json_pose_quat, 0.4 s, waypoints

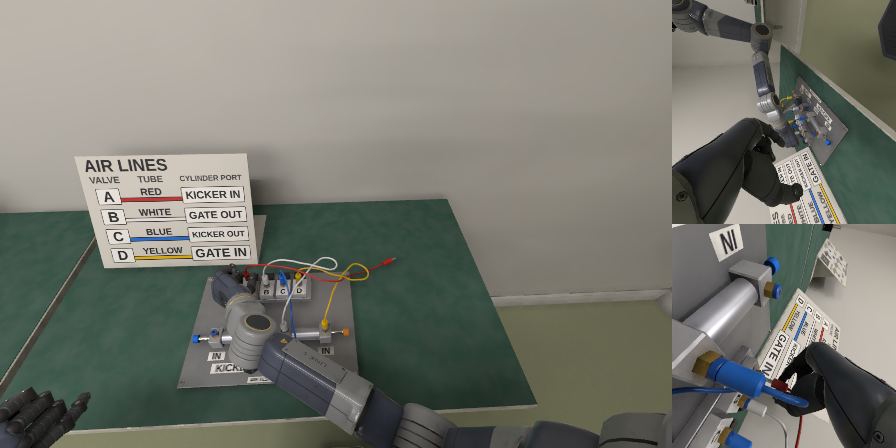R 511 190 91, 87 -23 -45, 23 97 -5, 2, tips 15 35 124, 16 58 126, 7 45 63, -10 42 56, -22 42 51. L 227 384 225, 79 4 -62, -5 100 1, 41, tips 16 -8 124, 15 -85 125, 6 -44 74, -10 -40 66, -21 -39 60. Base. Camera 111 -2 696, 68 -3 -74, -5 -100 0
{"right": {"position": [0.511, 0.190, 0.091], "rotation": [0.521, 0.085, 0.846, -0.081], "gripper": 0.002, "thumb": [0.015, 0.035, 0.124], "index": [0.016, 0.058, 0.126], "middle": [0.007, 0.045, 0.063], "ring": [-0.010, 0.042, 0.056], "little": [-0.022, 0.042, 0.051]}, "left": {"position": [0.227, 0.384, 0.225], "rotation": [0.437, -0.020, 0.899, 0.013], "gripper": 0.041, "thumb": [0.016, -0.008, 0.124], "index": [0.015, -0.085, 0.125], "middle": [0.006, -0.044, 0.074], "ring": [-0.010, -0.040, 0.066], "little": [-0.021, -0.039, 0.060]}, "base": [0.000, 0.000, 0.000]}

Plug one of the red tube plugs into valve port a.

{"right": {"position": [0.511, 0.190, 0.088], "gripper": 0.000, "thumb": [0.016, 0.043, 0.122], "index": [0.017, 0.051, 0.123], "little": [-0.021, 0.041, 0.051]}, "left": {"thumb": [0.015, -0.008, 0.124], "ring": [-0.010, -0.040, 0.065]}}
